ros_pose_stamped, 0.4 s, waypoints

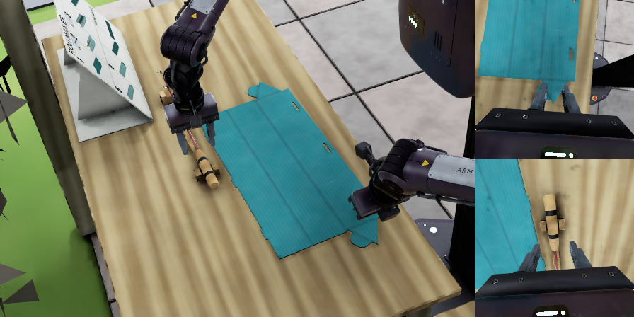R 566 -236 73, 0 0 -100, 100 -5 0, 55. L 319 117 70, 0 -44 -90, -100 -1 0, 28. Base. Camera 827 998 1246, -19 -69 -70, -92 37 -11
right_pose: {position: {x: 0.5659, y: -0.2358, z: 0.0727}, orientation: {x: 0.725, y: 0.689, z: -0.001, w: 0.000}}
right_gripper: {position: 0.0553}
left_pose: {position: {x: 0.3186, y: 0.1166, z: 0.0700}, orientation: {x: 0.692, y: -0.686, z: 0.160, w: 0.158}}
left_gripper: {position: 0.0282}
base: {forward: 0.0000, left: 0.0000, turn_left: 0.000}

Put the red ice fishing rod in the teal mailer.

right_pose: {position: {x: 0.5641, y: -0.2361, z: 0.0305}, orientation: {x: 0.722, y: 0.692, z: -0.001, w: -0.002}}
right_gripper: {position: 0.0463}
left_pose: {position: {x: 0.3188, y: 0.1165, z: 0.0696}, orientation: {x: 0.692, y: -0.686, z: 0.160, w: 0.158}}
